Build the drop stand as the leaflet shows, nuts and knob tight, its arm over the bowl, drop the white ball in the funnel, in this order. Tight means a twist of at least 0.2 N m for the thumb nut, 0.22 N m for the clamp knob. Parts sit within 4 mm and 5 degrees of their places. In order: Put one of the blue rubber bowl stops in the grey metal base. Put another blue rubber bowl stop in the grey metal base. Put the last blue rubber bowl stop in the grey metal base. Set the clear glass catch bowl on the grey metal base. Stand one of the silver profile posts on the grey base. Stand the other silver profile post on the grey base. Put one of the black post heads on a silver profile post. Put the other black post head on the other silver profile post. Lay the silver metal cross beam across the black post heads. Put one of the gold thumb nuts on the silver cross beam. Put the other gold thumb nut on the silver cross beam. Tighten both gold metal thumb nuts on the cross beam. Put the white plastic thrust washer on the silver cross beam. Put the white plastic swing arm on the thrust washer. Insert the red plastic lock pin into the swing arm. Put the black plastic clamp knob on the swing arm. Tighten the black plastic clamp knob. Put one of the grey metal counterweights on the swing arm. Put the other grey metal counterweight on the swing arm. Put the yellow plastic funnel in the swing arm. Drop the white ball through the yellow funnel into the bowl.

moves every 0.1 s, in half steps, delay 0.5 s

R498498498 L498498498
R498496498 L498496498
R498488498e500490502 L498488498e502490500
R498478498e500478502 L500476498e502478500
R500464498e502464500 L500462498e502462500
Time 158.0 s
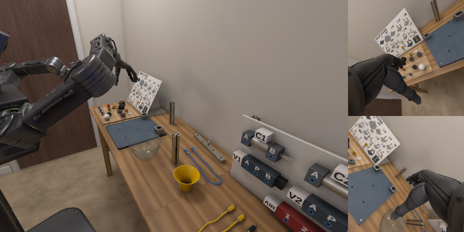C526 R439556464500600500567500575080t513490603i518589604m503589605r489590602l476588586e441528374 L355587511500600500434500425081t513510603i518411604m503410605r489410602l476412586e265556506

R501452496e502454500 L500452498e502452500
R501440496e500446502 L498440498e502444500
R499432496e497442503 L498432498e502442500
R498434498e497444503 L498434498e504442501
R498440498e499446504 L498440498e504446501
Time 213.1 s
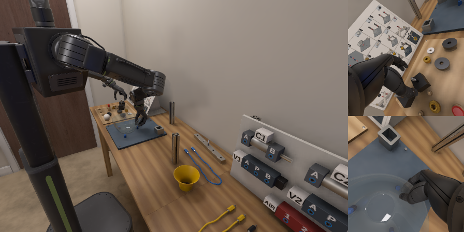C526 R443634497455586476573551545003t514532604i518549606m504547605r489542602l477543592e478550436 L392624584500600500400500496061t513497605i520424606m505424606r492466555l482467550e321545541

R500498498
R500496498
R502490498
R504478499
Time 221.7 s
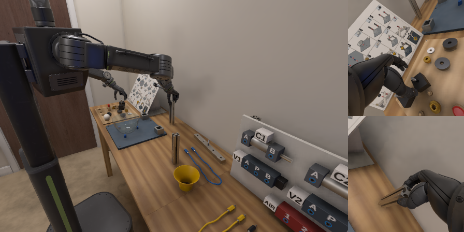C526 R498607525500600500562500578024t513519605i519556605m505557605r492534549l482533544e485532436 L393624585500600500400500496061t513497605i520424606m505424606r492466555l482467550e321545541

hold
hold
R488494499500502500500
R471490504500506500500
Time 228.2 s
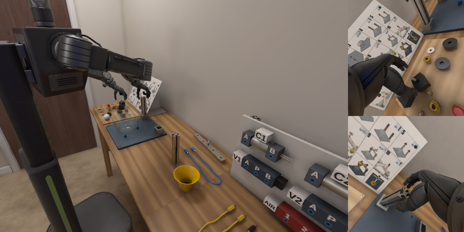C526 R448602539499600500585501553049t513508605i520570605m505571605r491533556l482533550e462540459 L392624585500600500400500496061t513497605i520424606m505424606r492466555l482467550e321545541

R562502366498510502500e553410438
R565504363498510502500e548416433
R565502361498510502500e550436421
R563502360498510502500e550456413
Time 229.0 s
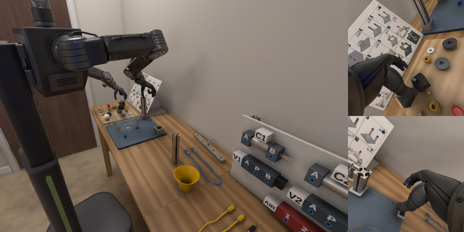C526 R461592510499600501589500546049t513508605i520570605m505571605r491533556l482533550e480509447 L392624584500600500400500496061t513497605i520424606m505424606r492466555l482467550e321545541

R561508364498508500500
R561506364498508500500e526514344
R561506364498510500500e515534321
R559508363498510500500e497556301
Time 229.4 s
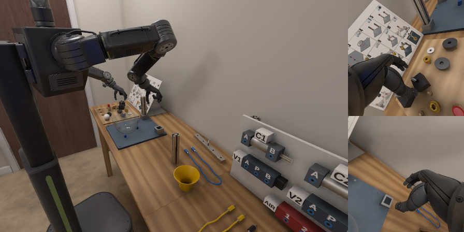C526 R472592488499600501591500541049t513508605i520570605m505571605r491533556l482533550e489503431 L392624584500600500400500496061t513497605i520424606m505424606r492466555l482467550e321545541

R558510365500510500500e472568291
R560508366500510500500e445570293
R562508368500508498500e420562306
R561508370500508498500e408548330
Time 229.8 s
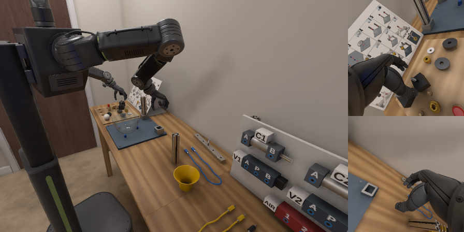C526 R482594467500600501593500537049t513508605i520570605m505571605r491533556l482533550e495504408 L392624585500600500400500496061t513497605i520424606m505424606r492466555l482467550e321545541

R554512383498508498500e412530368
R544516401498508498500e430516407
R529518433e458506448
R517516459e479500475
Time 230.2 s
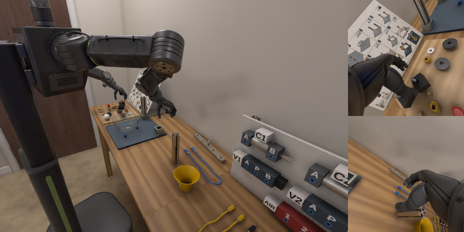C526 R490595448499600501595501532049t513508605i520570605m505571605r491533556l482533550e492514375 L393624584500600500400500496061t513497605i520424606m505424606r492466555l482467550e322545541

R508510481e494498490
Re500498498
hold
hold
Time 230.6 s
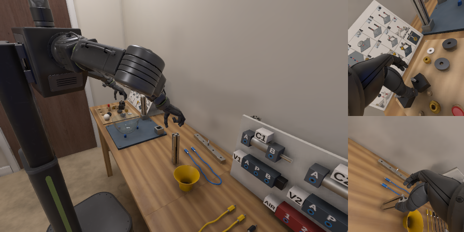C526 R501597426500600501596500528049t513508605i520570605m505571605r491533556l482533550e478520350 L392624584500600500400500496061t513497605i520424606m505424606r492466555l482467550e322545541

hold
hold
hold
hold
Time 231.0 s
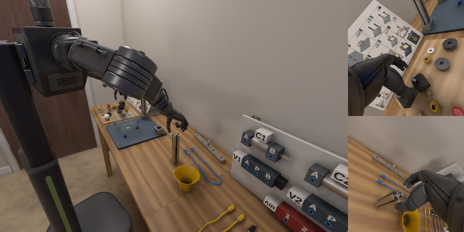C526 R503599421500600500596500527049t513508605i520570605m505571605r491533556l482533550e474520347 L393624584500600500400500496061t513497605i520424606m505424606r492466555l482467550e322545541

R498500500
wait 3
R496510501
R494524501
R494540501
R496550499
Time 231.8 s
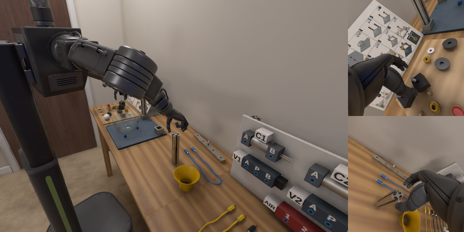C526 R503599421500600500596500527049t513508605i520570605m505571605r491533556l482533550e475520347 L393624584500600500400500496061t513497605i520424606m505424606r492466555l482467550e322545541

R496548499
R496536499
R496520499
hold
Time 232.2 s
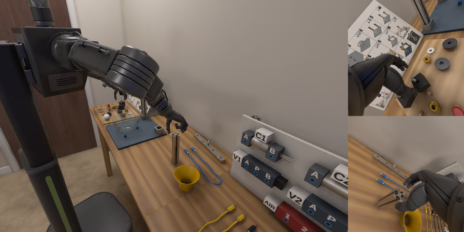C526 R503601421500600500596500527049t513508605i520570605m505571605r491533556l482533550e476520348 L393624584500600500400500496061t513497605i520424606m505424606r492466555l482467550e322545541

hold
hold
Rt500502500i500498500m500497500
Rt500505500i500495500m500495500
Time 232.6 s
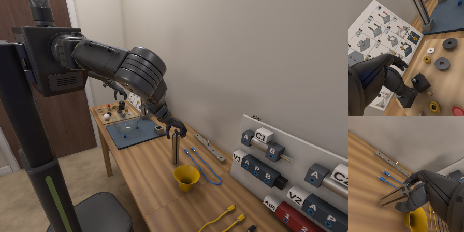C526 R502609421500600500596500527049t513508605i520570605m505571605r491533556l482533550e479521352 L393624584500600500400500496061t513497605i520424606m505424606r492466555l482467550e322545541

Rm500495500
Rt500504500i500495500m500495500
Rt500504500i500495500m500495500
Rt500504500i500495500m500495500
Rt500504500i500494500m500495500
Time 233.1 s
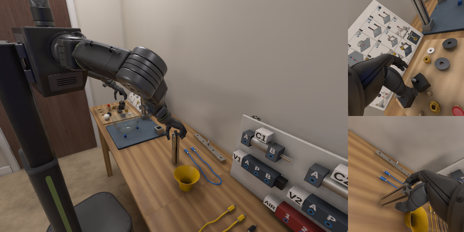C526 R502609421500600500596499527047t513509605i520569605m505569605r491533556l482533550e480521353 L393624584500600500400500496061t513497605i520424606m505424606r492466555l482467550e322545541

Rt500504500i500494500m500494500
Rt500505500i500494500m500495500
Rt500502500i500494500m500494500
Rt500506499i500497499m500498499
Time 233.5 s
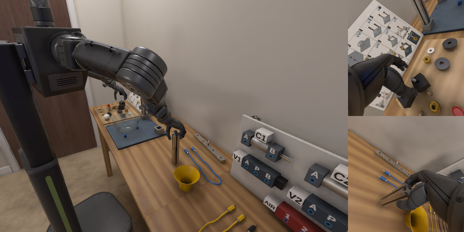C526 R502609421500600500596500527035t513514605i520563606m505563605r491533556l482533550e480521353 L393624584500600500400500496061t513497605i520424606m505424606r492466555l482467550e322545541

Rt501515496i499494498m500495497r500500498l500500498
Rt502524493i499491497m500492496
Rt502524493i499489497m499490496r500500497
Ri499487496m499488496l501500498 L498500498
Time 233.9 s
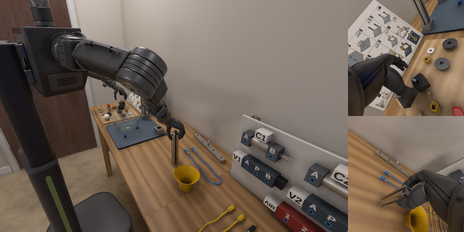C526 R502609421500600500596499527027t513517605i520557606m505557606r491533556l482533550e480521353 L393624584500600500400500496061t513497605i520424606m505424606r492466555l482467550e322545541

Rr500500497 L498508498
Rl501500498 L498520498
Rr500500498l500500498 L498538498500498500500
Rt502524493r500500498l500500498 L500552498
R498490500 L500562498
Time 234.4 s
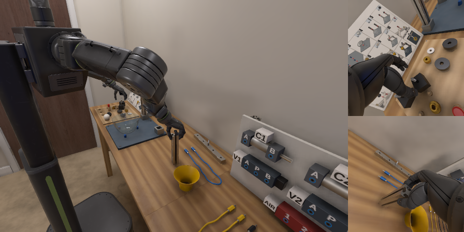C526 R502609421500600500596499527025t513519604i520557606m505557605r491533554l482533548e480521353 L393624584500600500400500496061t513497605i520424606m505424606r492466555l482467550e322545541

R498480500r500501498l500501498 L500560500
R498472500 L498548498
R498470500 L498532498
R498478500
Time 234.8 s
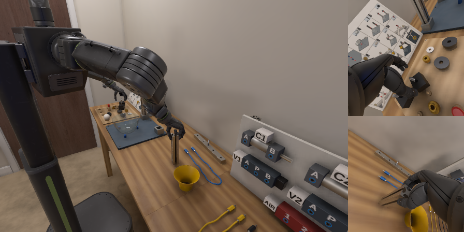C526 R502609421501600500596499527024t513519605i521556605m505556605r492533551l482533546e480521353 L393627584500600500400500496061t513497605i520424606m505424606r492466555l482467550e323546541

R498486500r500501499l500501499
hold
hold
hold
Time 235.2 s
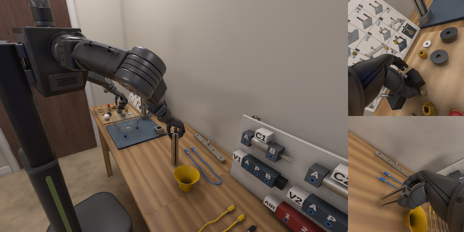C526 R502607421500600500596500527024t513519605i521556605m505556605r492534549l482534544e479521352 L393636584500600500400500495061t513497605i520424606m505424606r492466555l482467550e328553539

Rr500501499
hold
L498500500
L498500502
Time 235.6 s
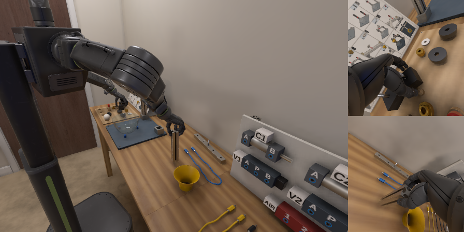C526 R502604421501600500596499527024t513519605i521556605m505556605r492534548l482535543e478521350 L393638584500600500400500495061t513497605i520424606m505424606r492466555l482467550e329554538

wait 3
R493496515500498500500 Lt500498500i500501500m500502500
R484492533500494500500 Lt500496500i500503500m500505500
R475488568500490500500 Lt500496500
R466482597500488500500 Lt500496500i500503500m500505500
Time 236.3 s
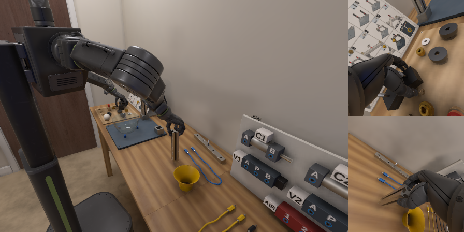C526 R502604421500600500596500527024t513519605i521556605m505556605r492536547l482535543e478521350 L393639584500600500400500495061t513497605i520424606m505424606r492466555l482467550e330554538

R457478622500486500500 Lt500496500i500503500m500505500
R450476632500484500500 Lt500496500i500503500m500505500
R448474636500482500500 Lt500496500i500504500m500506500
R447472638502482500500t503524492i497488496r500501500 L497498497t500496500i500504500m500506500
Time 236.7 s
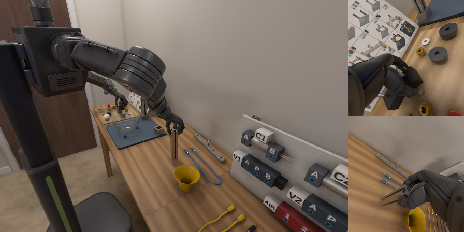C526 R501604424500600500596500528024t513519605i521556605m505556605r492536547l482535543e479521352 L393638584500600500400500495056t513495605i520426606m505427606r492466555l482467550e330554538

R445472637502482500500 Lt500496500i500504500m500506500
R445472637502484500500 Lt499500500i500505500m500501500
R446472636502484500500e513494644 Lt500501500i500505500m500501499
R448470634502484500500e502478648 Li500506500
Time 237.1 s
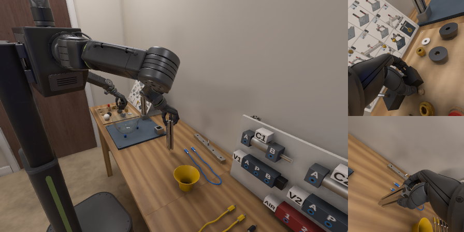C526 R495601444500600500593500536024t513519605i521556605m505556605r492536547l482535543e489522367 L393639585500600500400500495046t513490605i520430606m505433606r492466555l482467550e330554538

R455476621500484500500e494466638 Li500506500
R461484604500486500500e488460622 Lt500496499i500502499m500502499
R472496570e488474583 Lt501487499i499504499m500505499r500500499l500500499
R483502539t501523493e491486549 L498496498t501480497i499507498m500508498r500500497l500500498
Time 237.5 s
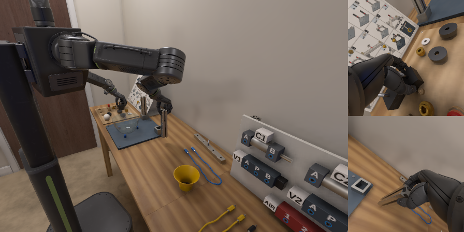C526 R486597466500600500590500545024t514519604i519557605m505556605r492536547l482535543e495523389 L393639584500600500400500495041t513489605i520435606m505436606r492466555l482467550e329554538

L499488496t501479496i499510498m500509497
R498502502502498500500 L499480494t501479496i499511498m500511497l501500498
L499472494i499512498r500500498l501499498
L499472496r500500498
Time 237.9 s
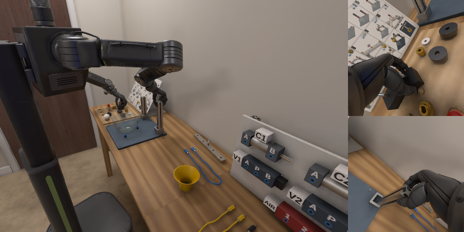C526 R480594485500600500586500551024t514519604i519557605m505556605r492536547l482535543e495519412 L393639585500600500400500495040t513491605i520439606m505437605r492466555l482467550e329554538

L498478498r500500498l500500498
hold
Lr500500498l500500498
L500496498
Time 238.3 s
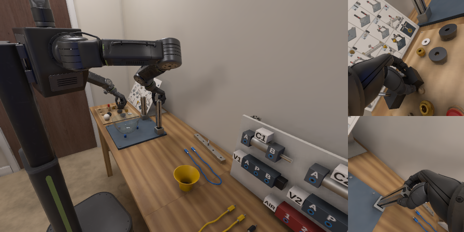C526 R478595490500600500585500553024t514519604i519557605m505556605r492536547l482535543e494517419 L392637584500600500400500495037t513488604i520438605m505438605r492466553l483467547e328554539

Rt500523493
Lt502479496r500499498l500499499
hold
hold
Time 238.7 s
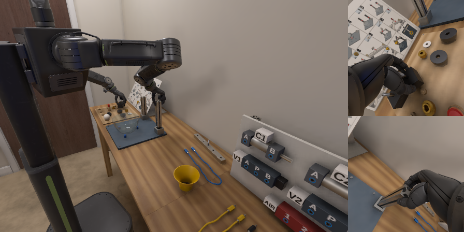C526 R478595490500600500584500554024t514519604i519557605m505556605r492536547l482535543e494518418 L392634584500600500400500495037t512488605i520439606m505438605r492466550l482467545e326552539

R501498496 L501496496
Lr499499499l500499499
hold
hold
R501502496498500500500
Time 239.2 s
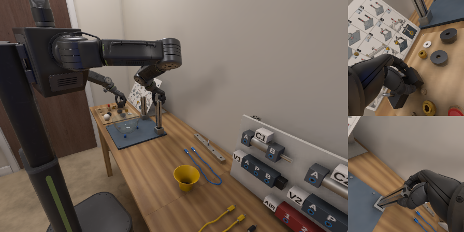C526 R478595490500600500585500553024t513519604i519556605m505556605r492536547l482535543e494518418 L392634584500600500400500495037t513488605i520439606m505438605r492465548l482466543e326551539

R503506497498500502500
R503512497
R500514498
R498518498
R498520498500498500500
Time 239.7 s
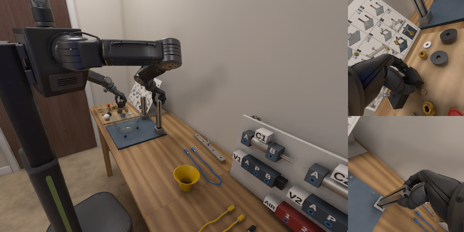C526 R478595490500600500584500553024t513519604i519556605m505556605r492536547l482535543e494518418 L393634584500600500400500495037t513488605i520439606m505439605r491465547l482465542e326551539

R498526498
R498532498
R498536500
R498536500
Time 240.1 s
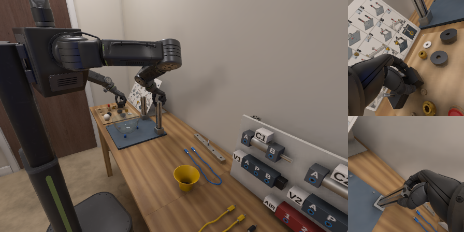C526 R478596490499600499585501553024t513519604i519556605m505556605r492536547l482535543e494518418 L393634584500600500400500495037t513488605i520439606m505439605r491465547l482465542e326551539

R498530498e495514511
R500520498
R501510496
hold
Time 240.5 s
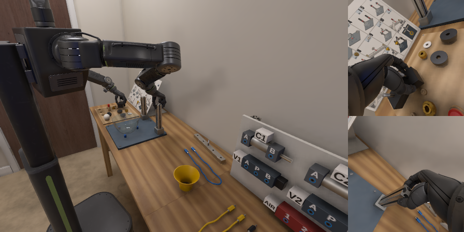C526 R478601490499600499584502554024t513519604i519556605m505556605r492536547l482535543e494521419 L393634584500600500400500495037t513488605i520439606m505439605r491465547l482465542e326551539

hold
hold
Rt500517496i500491498m500492497 L508482490500498500500
Rt500506499i500497499m500497499 L519464480500496500500
